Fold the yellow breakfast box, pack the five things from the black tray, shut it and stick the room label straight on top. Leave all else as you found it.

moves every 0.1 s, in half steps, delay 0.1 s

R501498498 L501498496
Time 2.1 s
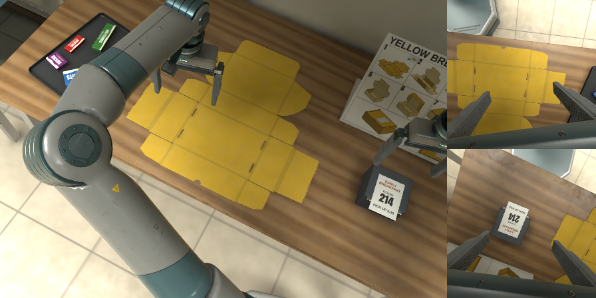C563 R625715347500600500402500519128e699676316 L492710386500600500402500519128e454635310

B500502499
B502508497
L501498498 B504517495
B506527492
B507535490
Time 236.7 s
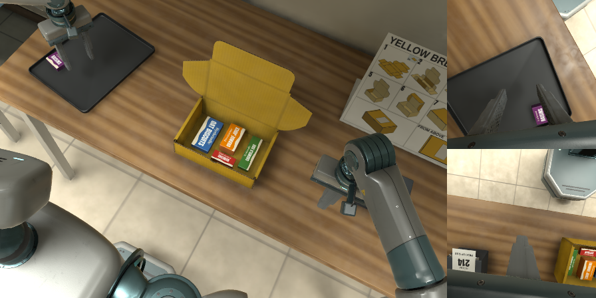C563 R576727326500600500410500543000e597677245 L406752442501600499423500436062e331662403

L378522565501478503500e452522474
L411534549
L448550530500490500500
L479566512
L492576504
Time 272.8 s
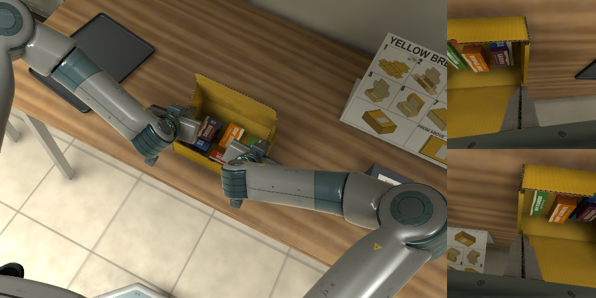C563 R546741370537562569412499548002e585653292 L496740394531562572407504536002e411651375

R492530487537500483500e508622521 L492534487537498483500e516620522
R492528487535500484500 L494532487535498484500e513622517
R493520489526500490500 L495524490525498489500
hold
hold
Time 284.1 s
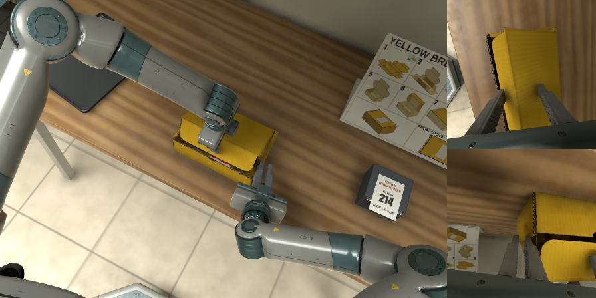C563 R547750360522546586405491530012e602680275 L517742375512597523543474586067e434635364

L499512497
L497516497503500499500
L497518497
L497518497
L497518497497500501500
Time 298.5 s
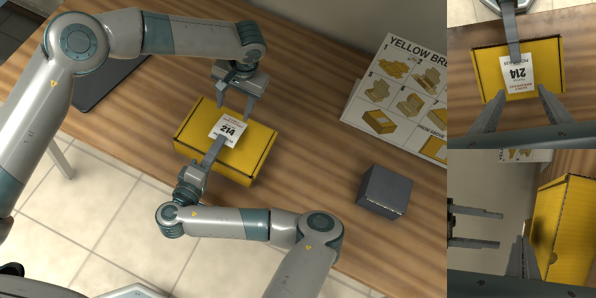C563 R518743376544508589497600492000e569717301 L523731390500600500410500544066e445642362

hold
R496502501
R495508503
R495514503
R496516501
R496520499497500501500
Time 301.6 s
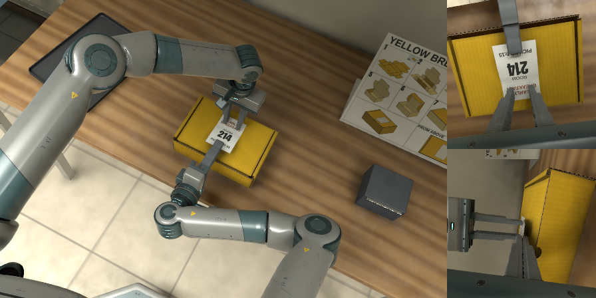C563 R516749376544517588493599485014e568720301 L525753393500600500410500544030e450657365

R495496490
R490496480
R480494464
R474492452
R469486433e487562475
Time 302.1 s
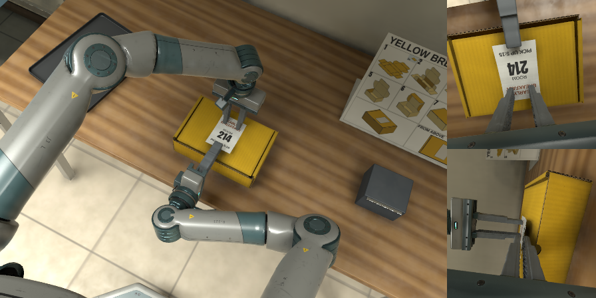C563 R514749371544517588492598484006e567721301 L525753393500600500410500544030e450657365

R473480422e487614437
R482482431e489618429
R494486454
hold
hold
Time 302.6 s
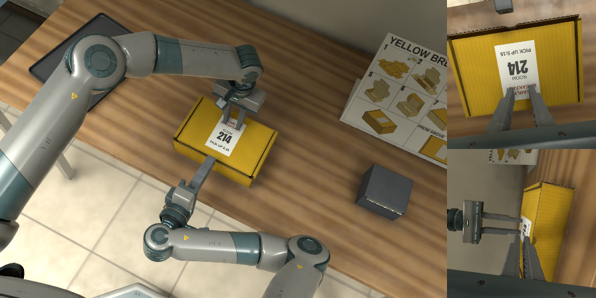C563 R510746361543518588492598484006e565737292 L525753393500600500410500544030e450657364

hold
hold
R531498489497500501540e529516461 L498496499
R559498479493498502540e556528424 L496488494
R586496469491498503540e575536392 L486486479
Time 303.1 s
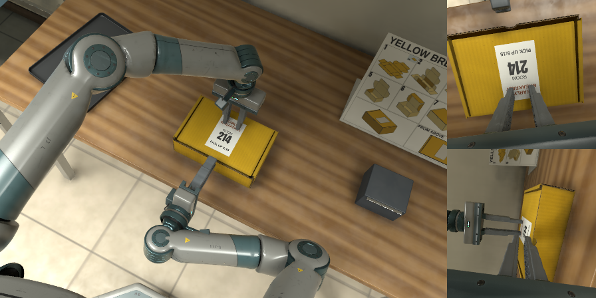C563 R514746360544519588492598483042e567739287 L525753393500600500410500544030e450657364

R594492463491496503518e581530381 L478486463
R595490459492496504500 L476494457
R596488462492496504500 L481504462
R598492464492496504500 L489512475
R599494467491496503500 L495514488
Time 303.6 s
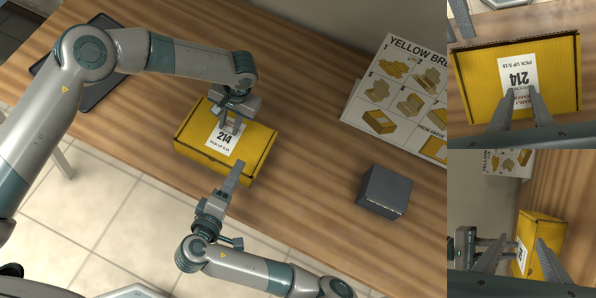C563 R532745353541526588490597476060e584740267 L522752387500600500410500544030e446652365

R599494467490496505500 L498512493
R599490467490496505500
R597490466490496505500e587424400 L497498495
R600492465491496503500 L495490490
R598492463491494503500 L487486475
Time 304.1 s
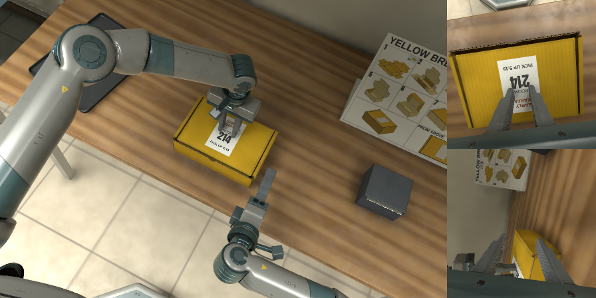C563 R551744347537533587487594470060e600728248 L522753386500600500410500544030e446652366

R599492461490496505500 L479482460
R597490460490496505500 L477490455
R592492463490496505500 L479502462
R567494474 L485510476
L491516489
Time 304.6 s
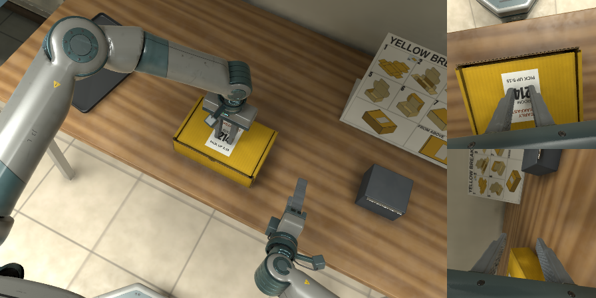C563 R570743339534539586486592463060e611713227 L519752380500600500410500544030e443648366

hold
R503498499498500499500 L494508498
L494496498
L494490494
L487488483
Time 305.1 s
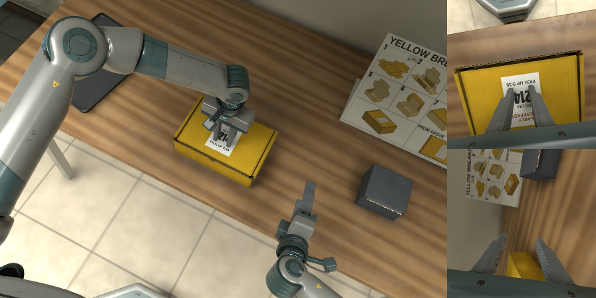C563 R572743339533541585485591462060e612711225 L518753379500600500410500544030e442649366

L484488472
L483496467
L486504472
L491510482
L495512490
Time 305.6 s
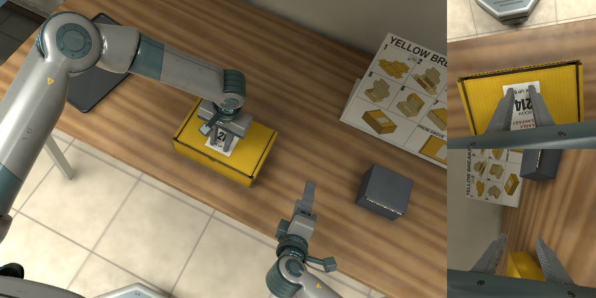C563 R572743339533540585485591462060e612711225 L516753375500600500410500544030e440647366

hold
hold
hold
L499494497
L497482497
L492462499e491478495
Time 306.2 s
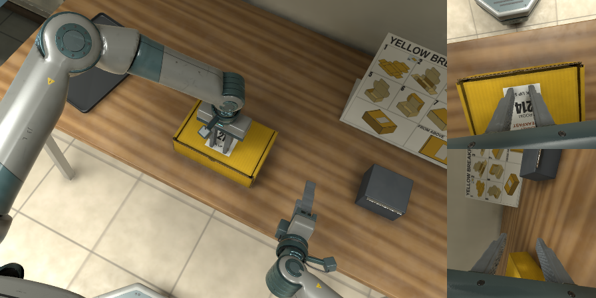C563 R572743339533541585485591462060e612711225 L516753374500600500410500544030e440647366

L485444501
L485450501
hold
hold
L496496499
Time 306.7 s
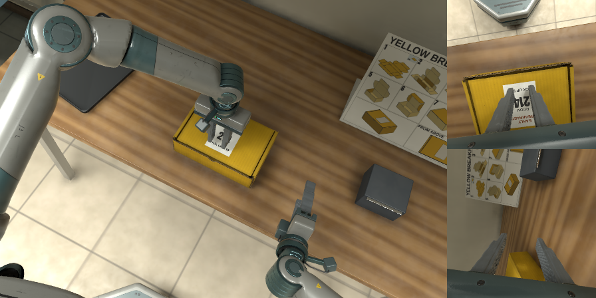C563 R572743339533540585485591462060e612711225 L514746374500600500410500544030e438642366

hold
hold
L472472503501500498540
L446448510
L421432516505500497500
L403432519508500496500e405442501
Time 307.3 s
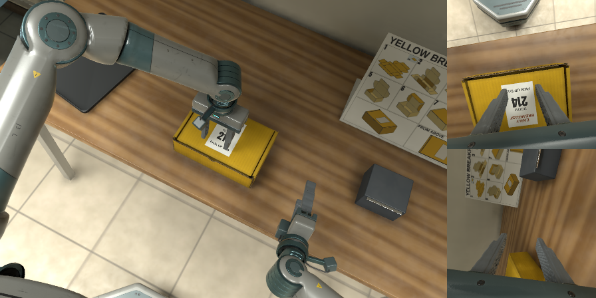C563 R572743339533541585485591462060e612711225 L510742375500600500410500544070e431637366

L397440519512500495500
L393448520515500494500e379464505
L392454522517500493500
L389458523518500491500
L387460524520500490500e359496500
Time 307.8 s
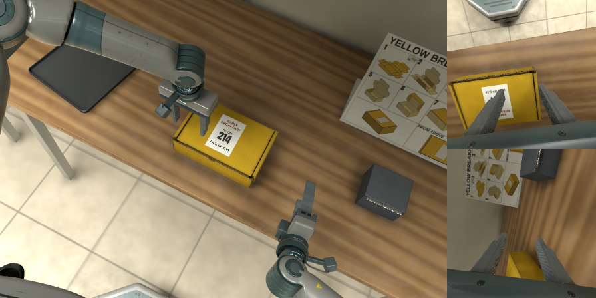C563 R572743339533540585485591462060e612711225 L491731379504600509410500544070e408629366

L384462526520500490500
L386462526522500490500
L388462527522500490500e356516485
Re503492503 L386464528522500490500e352530483
L390468527520500490500
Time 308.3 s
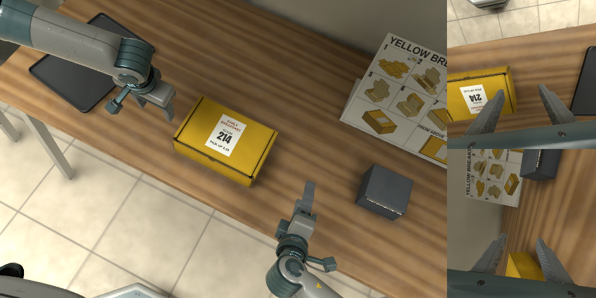C563 R572743339533540585486591462060e612711225 L470724385512597523411500545070e379630364

L415476523515498492500
hold
hold
hold
hold
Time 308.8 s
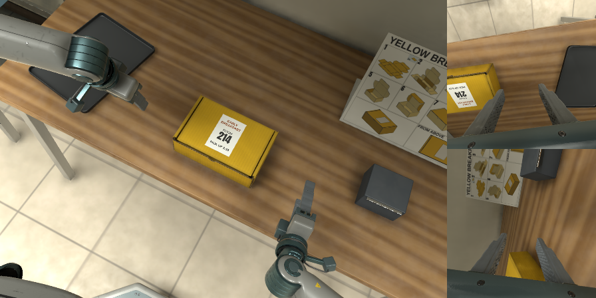C563 R571743339533540585486591462060e612710225 L457721389516594530410501544070e365633362

R499498497
hold
hold
L499498497
hold
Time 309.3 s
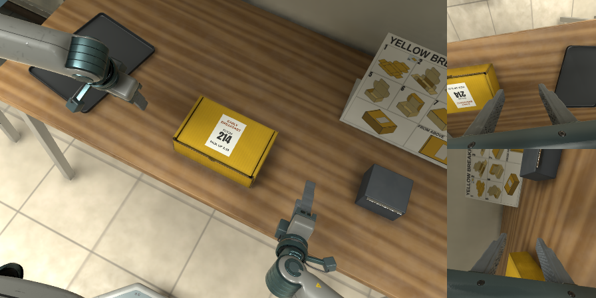C563 R572743339533540585486591462060e612710225 L457721388515594530410500544070e365633362

hold
hold
hold
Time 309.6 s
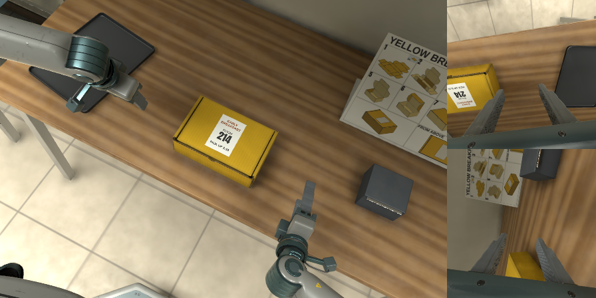C563 R572743339533541585486591462060e612710225 L457721388515594530410500544070e365633362

hold
hold
hold
hold
hold
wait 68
done
